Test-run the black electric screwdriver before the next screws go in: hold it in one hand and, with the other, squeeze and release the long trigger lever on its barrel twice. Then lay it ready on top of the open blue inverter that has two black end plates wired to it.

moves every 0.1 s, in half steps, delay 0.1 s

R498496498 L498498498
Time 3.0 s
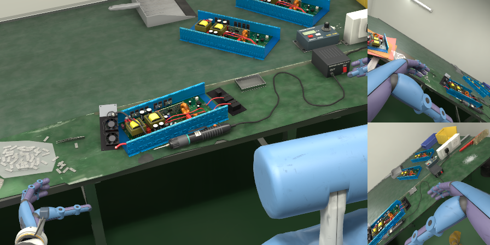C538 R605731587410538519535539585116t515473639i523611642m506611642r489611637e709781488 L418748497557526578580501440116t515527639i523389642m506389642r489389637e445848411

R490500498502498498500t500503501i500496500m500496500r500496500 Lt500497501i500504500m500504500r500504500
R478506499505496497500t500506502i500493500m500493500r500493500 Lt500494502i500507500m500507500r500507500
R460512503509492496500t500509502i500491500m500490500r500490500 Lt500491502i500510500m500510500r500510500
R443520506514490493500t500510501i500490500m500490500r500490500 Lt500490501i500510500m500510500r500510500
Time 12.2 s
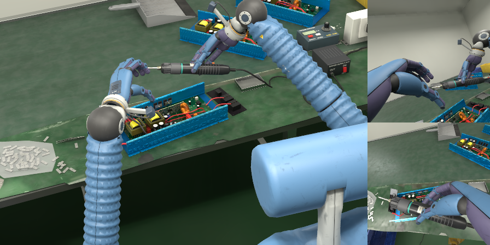C538 R497740619431559458494553584029t514520645i523563642m506565642r490563638e608764550 L468727583542557570514573433059t515496644i523421642m506421643r490420637e434815465

R500468518484510500500 L554472588510512529500e501440560
R500476510487506501500 L550472579510510527500
R499482506492504500500 L542476569509508523500
L533482553506506518500e487452530
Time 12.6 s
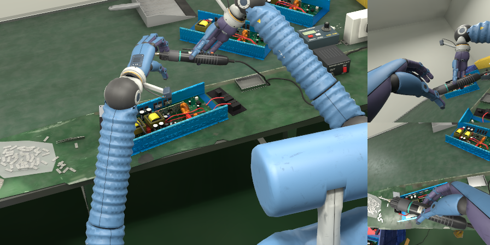C538 R496734623428553455498564577029t514520645i523563642m506565642r490563638e605759551 L478723601535561571493578437059t515496644i523421642m506421643r490420637e434802477

L523486536503506513500e483462519
L509490516e492480510
L503494503502500500500
hold
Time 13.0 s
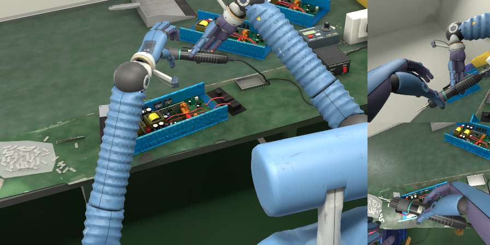C538 R496734623428553455499564577029t514520645i523563642m506565642r490563638e604759551 L482721608533562571485578439059t515496644i523421642m506421643r490420637e432797480

Rt503529499i498483494
hold
hold
L499496496
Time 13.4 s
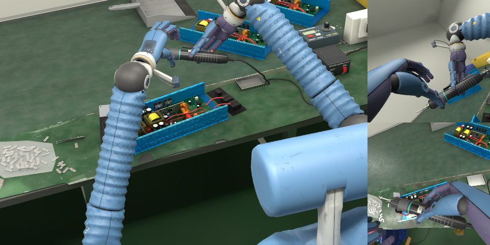C538 R496734623428553455499564577029t515520646i523564642m506565642r490563638e605758551 L482721608533561572486578439059t515496644i523421642m506421643r490420637e432797480

R499494496
L499494496
hold
hold
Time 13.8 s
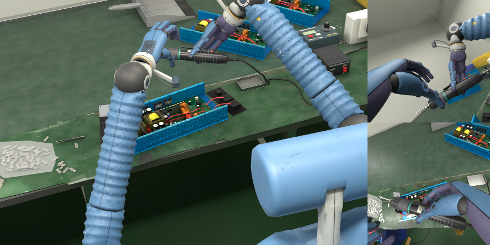C538 R496734623428553455499564577029t515520646i523564642m506565642r490563638e604759551 L482721608533561572486578440059t515496644i523421642m506421643r490420637e432797480

hold
L503502503
L508510512502498502500
L515522524503496503500e506504501
L520530531503494503500e490496498
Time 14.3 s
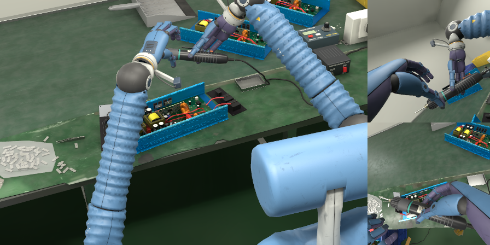C538 R496734623428553455499564577029t515520646i523564642m506565642r490563638e604759551 L484724611531561573486579440059t515496644i523421642m506421643r490420637e433797480

L519532535e496496501
L517528533502498502500
L516528530
L512522527e501494504
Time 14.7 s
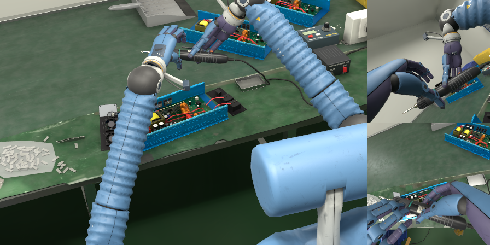C538 R496734623428553455499564577029t515520646i523564642m506565642r490563638e604759551 L488732619529561574486579440059t515496644i523421642m506421643r490420637e434797481

L509516523e487484501
L505510515e485484501
L503506507e494494501
Le498498502
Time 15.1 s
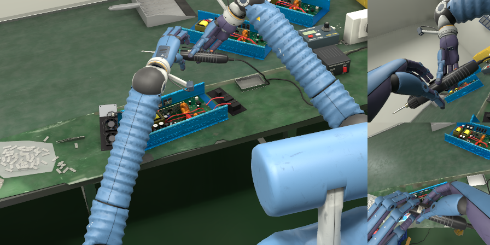C538 R496734623428553455499564577029t515520646i523564642m506565642r490563638e605759551 L489734623529561574486579440059t515496644i523421642m506421643r490420637e431795481

hold
Lt500499500i500501500m500502500r500502500
Lt500496500i500505500m500506499r500505500
Lt500492500i500508500m500509499r500508500
Lt500490501i500510500m500510500r500510500
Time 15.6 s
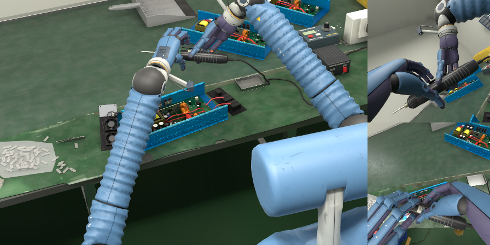C538 R496734623428553455499564577029t515520646i523564642m506565642r490563638e605759551 L489734623529561574486579440053t515493644i523425642m506426642r490424637e431795481

Lt499490500i500510500m500510500r500510500
Lt500495501i500502500m500500499r500505500
Lt501482501i499507497m500501498
Lt502470500i498513495m500505497
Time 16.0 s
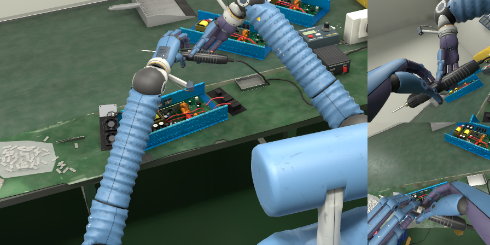C538 R496734623428553455499564577029t515520646i523564642m506565642r490563638e605759551 L489734623529561574486579441040t515486644i523430643m506431642r490434637e431795481

Lt502467499i498517494m500508497
Lt502467498i498520494m499512497r500501500
Li498521494r500506498
hold
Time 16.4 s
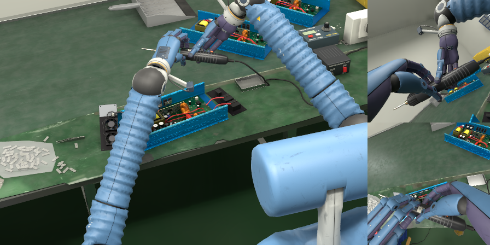C538 R496734623428553455499564577029t515520646i523564642m506565642r490563638e605759551 L489734623529561574486579441034t514481645i522431642m506432642r490434638e431795481

Lt503467498
hold
hold
Rt500528498i498483494
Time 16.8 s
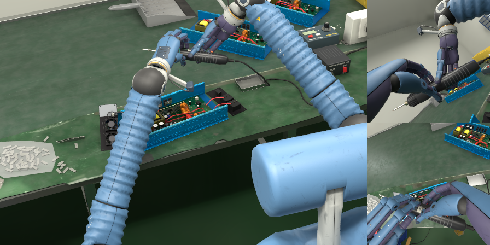C538 R496734623428553455499564577029t515520646i523564642m506565642r490563638e605759551 L489734623529561574486579441034t515482645i522432642m505433642r489435637e431795481

R499496496500500500500
hold
hold
hold
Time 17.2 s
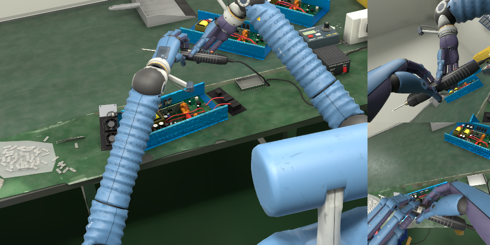C538 R496734623428552455499564576029t515520646i523564642m506565642r490563638e605759551 L489734623529561574486579441034t515482645i522432642m505433642r489435637e431795481

hold
hold
hold
hold
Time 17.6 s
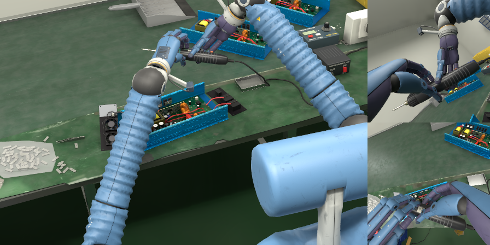C538 R496734623428552455499564576029t515520646i523564642m506565642r490563638e605759551 L489734623529561574486579441034t515482645i522432642m505433642r489435637e431795481

hold
hold
hold
hold
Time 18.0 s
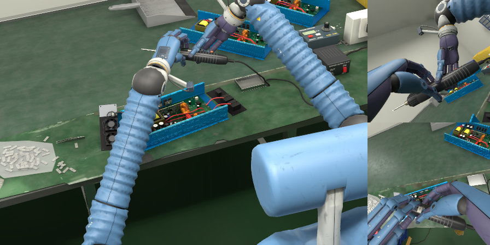C538 R496734623428552455499564576029t515520646i523564642m506565642r490563638e605759551 L489734623529561574486579441034t515482645i522432642m505433642r489435637e431795481

Lt502477500i499514496m500507498r500502500
Lt501493500i500504499m500502499r500501500
Lt500501500i500499500m500499500r500499500
hold
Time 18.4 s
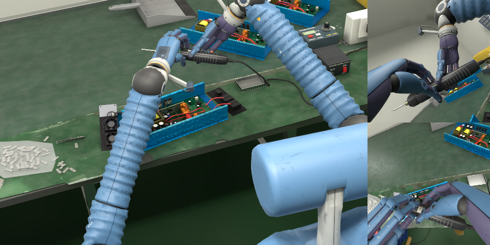C538 R496734623428552455499564576029t515520646i523564642m506565642r490563638e605759551 L489734623529561574486579441036t515484645i522432642m505433642r489435637e431795481

Lt500499500i500499500m500499500r500498500
Lt500498500
Lt500500501i500497500m500498500r500496500
Lt500505500i500493500m500494500r500491500
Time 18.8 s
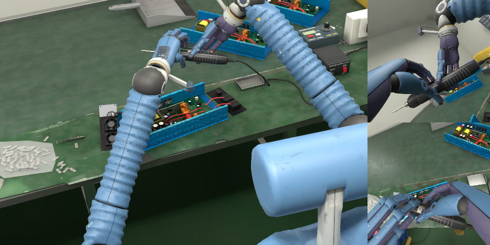C538 R496734623428552455499564576029t515520646i523564642m506565642r490563638e605759551 L489734623529561574486579441042t515487645i523429643m505430642r489433637e431795481

Lt500508499i500491500m500491500r500490500
Rt501527498i497484495r500494498 Lt500509498i500496500m501494500r500493500
Lt500504499m501498500
Lt500500499i500502500
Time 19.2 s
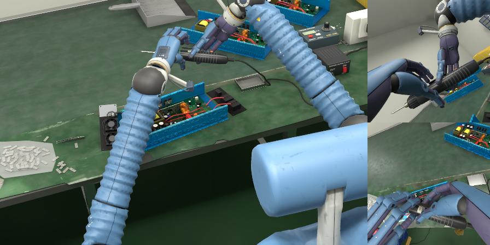C538 R496734623428553455499564577029t514520645i523564642m506565642r489563638e605759551 L489734623529561574486579440059t515496644i523421643m506422642r489422637e431795481

Lt500499500m500501500
hold
Lt500498500i500503499m500502500r500502500
Lt500494501i500506500m500505500r500506500
Lt500491501i501508500m500508500r500509500
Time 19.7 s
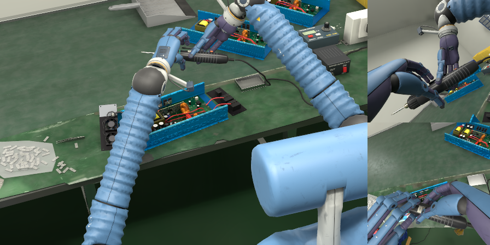C538 R496734623428553455499564577029t514520645i522564643m506565642r489563638e605759551 L489734623529561574486579440049t515491644i523427642m506426642r489426637e431795481

Lt500490501i500510500m500510500r500510500
Lt500502500i500507500m500510500r500510500
Lt500495501i499504499m500501499r500504500
Lt501480501i499509497m500501498
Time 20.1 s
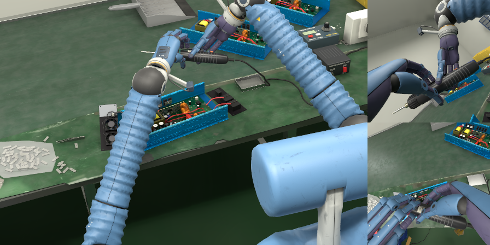C538 R496734623428552455499564576029t514521645i522564643m506565642r489563638e605759551 L489734623529561574486579441041t515490644i523432643m506434642r489437637e431795481

R500492498 Lt501465500i499514495m500504498
Lt502465499i498517494m500507497
Lt502466498i498521493m499510497r500506498
Lt502468498m499511497
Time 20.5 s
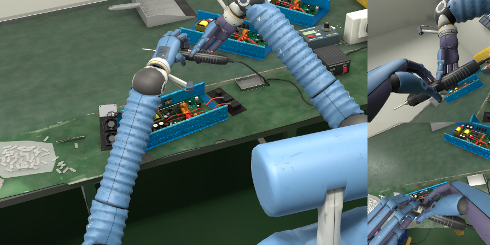C538 R496734623428552455499564577029t514521645i522564643m506565642r489564638e605759551 L489734623529561574486579440034t514482645i523432642m506433641r489435638e431795481

hold
hold
Lt502472499i498519494m500508497
Lt502479500i498515496m500507498r500504499
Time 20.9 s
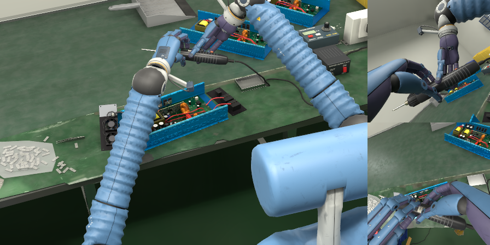C538 R496734623428552455499564577029t514521645i522564643m506565642r489564638e605759551 L489734623529561574486579440034t514482645i523433642m505434642r489436637e431795481

hold
Lt502474499i498517495
hold
Li498516495
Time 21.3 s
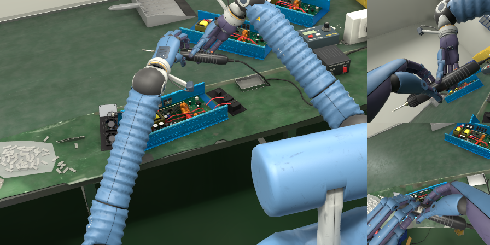C538 R496734623428552455499564576029t514521645i522564643m506565642r489564638e605759551 L489734623529561574486579441034t515483645i523433643m505434642r489437637e431795481

Lr501504499
hold
hold
hold
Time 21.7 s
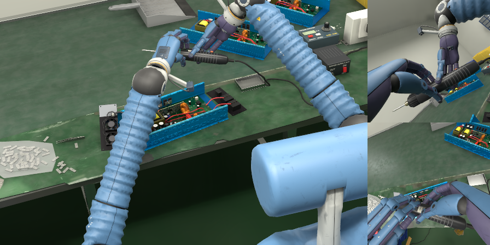C538 R496734623428552455499564576029t514521645i522564643m506565642r489564638e605759551 L489734623529561574486579441034t515483645i523433643m505434642r490437638e431795481

hold
hold
hold
hold
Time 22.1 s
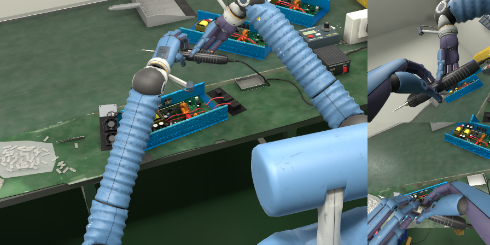C538 R496734623428552455499564576029t514521645i522564643m506565642r489564638e605759551 L489734623529561574486579441034t515483645i523433643m505434642r490437638e431795481

hold
hold
hold
hold
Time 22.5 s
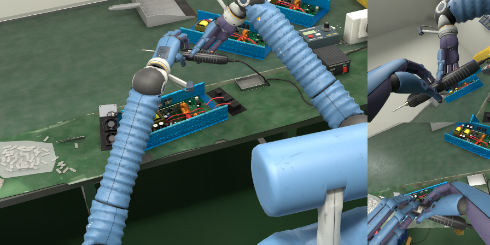C538 R496734623428552455499564576029t514521645i522564643m506565642r489564638e605759551 L489734623529561574486579441034t515483645i523433643m505434642r490437638e431795481

hold
hold
hold
hold
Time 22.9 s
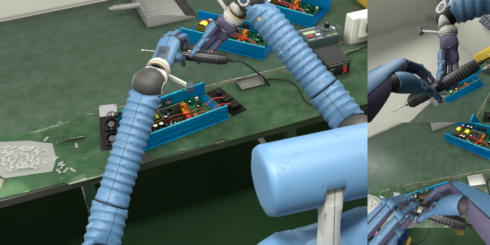C538 R496734623428552455499564576029t514521645i522564643m506565642r489564638e605759551 L489734623529561574486579441034t515483645i523433643m505434642r490437638e431795481

hold
hold
hold
hold
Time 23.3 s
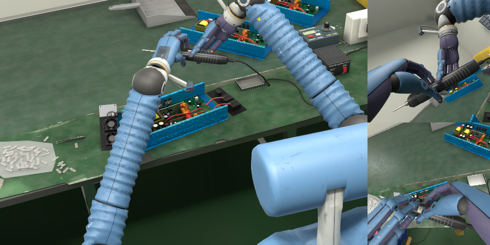C538 R496734623428552455499564576029t514521645i522564643m506565642r489564638e605759551 L489734623529561574486579441034t515483645i523433643m505434642r490437638e431795481

hold
hold
hold
hold
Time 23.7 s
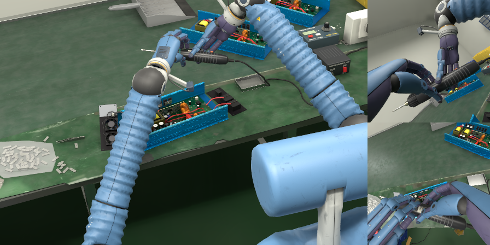C538 R496734623428552455499564576029t514521645i522564643m506565642r489564638e605759551 L489734623529561574486579441034t515483645i523433643m505434642r490437638e431795481

hold
hold
hold
hold
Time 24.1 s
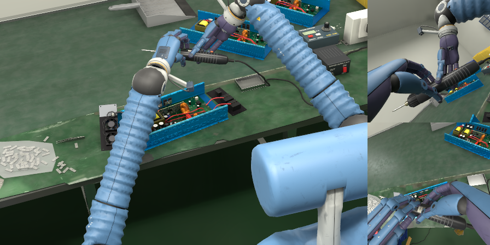C538 R496734623428552455499564576029t514521645i522564643m506565642r489564638e605759551 L489734623529561574486579441034t515483645i523433643m505434642r490437638e431795481

Lt500484500i499510497m500504498r500502499
Lt500497500i500502500m500501500r500501500
Lt500501500i500499500m500499500r500499500
hold
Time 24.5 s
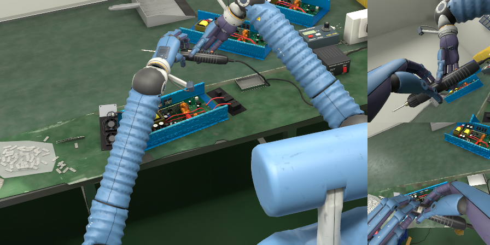C538 R496734623428552455499564576029t514521645i522564643m506566642r489564638e605759551 L489734623529561574486579441038t515486645i523431643m505433642r490437638e431795481

Li500499500m500499500r500498500
Lt500499501r500498500
Lt500502500i500497499m500497499r500496500
Lt500507499i500492499m500491499r500490500
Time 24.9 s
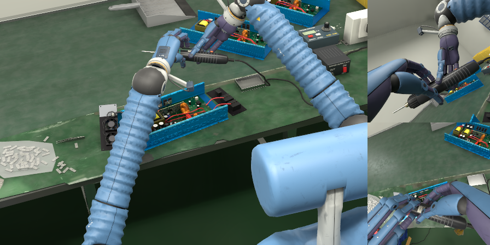C538 R496734623428553455499564577029t514521645i522564643m506566642r489564638e605759551 L489734623529561574486579441044t515488645i523429643m505430642r490434638e431795481

Lt500511498i500489499m500488500r500488500
Li500494499m500493500r500490500
Lt500503499i500499500m500499500
Lt500499500
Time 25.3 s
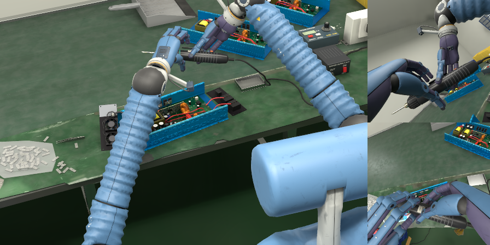C538 R496734623428553455499564577029t514521645i522564643m506566642r489564638e605759551 L489734623529561574486579440062t515498643i523420642m505420642r490420638e431795481

hold
Li500501500
L499492494t500502499i500498500m501497500r500497500
L495486485i500497500
L489472469t500502499r500497500
L478456450t500504499i500497500m500497500r500497500
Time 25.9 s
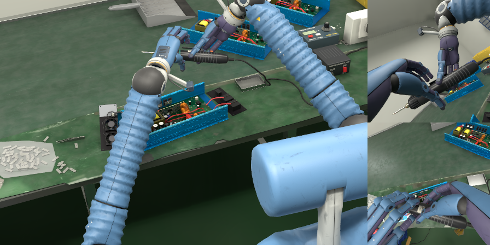C538 R496734623428552455499564577029t514521645i522564643m506566642r489564638e604759551 L488733621529561574486579440064t515497643i523418642m506418642r490418638e430794480

R498496498 L465442439500498500500i500498500m500498500r500498500
R500500500500504500500 L446436439500494500500t500505499i500497500m500497500r500497500
R502510502498510498500 L429434449500490500500t500503499i500499500r500499500
R503522505497518497500e499522494 L417438461500488500500t500503499i500498500m500497500r500498500
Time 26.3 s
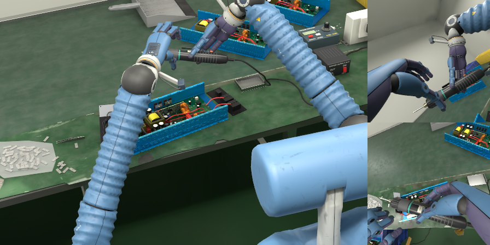C538 R496735624427553456501564576029t514521645i522564643m506566642r489564638e605760551 L479721609526561575488579440071t515501642i523415642m506415642r490414638e421791477

R504532509497524497500e499528494 L412442470500486500500t500503499i500498500r500498500
R505542513495530495500 L410444473500486500500i500497500r500497500
R505548515495534495500 L412442474500486500500t500503499m500499500
R505550515495534495500 L416444473500486500500t500503499m500498500
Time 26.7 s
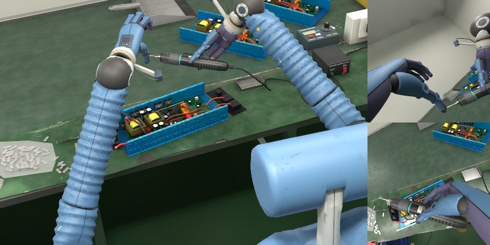C538 R497744627422554469517567572029t514521645i522564643m506566642r489564638e607766549 L460709604519561577494579439075t515503642i523413642m506413642r489412638e412785473

R505550515495536495500 L432452476500488500500i500499500r500499500
R505550515495536495500e496530489 L453466483500492502500
R504550517495536495500e490530490 L474478490500494502500
R504552517493536494500 L489490495
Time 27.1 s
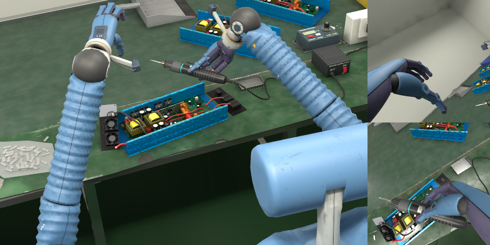C538 R497756632418556488538568562029t514521645i522564643m506566642r489564638e608772547 L446701600513561578498579439078t515504642i523412642m506411642r489411638e407781472

R503548515495534495500 L498496498
R503538513497528497500
R502528509497522497500
R503518505497516497500
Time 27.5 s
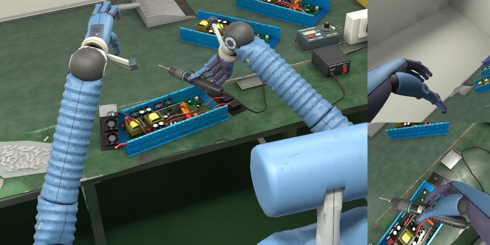C538 R498767637419558505553569549029t514521645i522564643m506566642r489564638e608776546 L445701600512561578499579439078t515504642i523412642m506411642r489411638e407781472

R502508500498510498500i499484494r500494498
R502500500
hold
hold
